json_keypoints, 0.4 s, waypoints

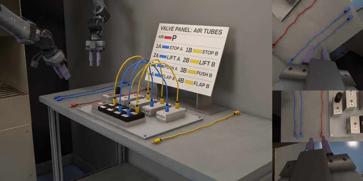R 136 -67 153, 28 42 -86, 84 -55 0, 28. L 195 230 154, 0 -20 -98, -100 4 0, 28. Base. Camera 696 -1502 472, -15 96 -25, 99 16 -1
{"right": {"points": [102.8, -117.5, 256.6, 115.7, -53.8, 152.9, 156.2, -80.1, 153.0]}, "left": {"points": [195.5, 254.1, 271.7, 170.8, 231.0, 154.1, 219.1, 229.0, 154.3]}, "base": [0.0, 0.0, 0.000]}

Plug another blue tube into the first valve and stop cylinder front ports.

{"right": {"points": [88.6, -51.3, 243.3, 89.9, -7.4, 129.0, 129.3, -35.5, 128.9]}, "left": {"points": [236.5, 260.0, 237.8, 217.5, 275.6, 117.9, 261.4, 255.5, 118.0]}}
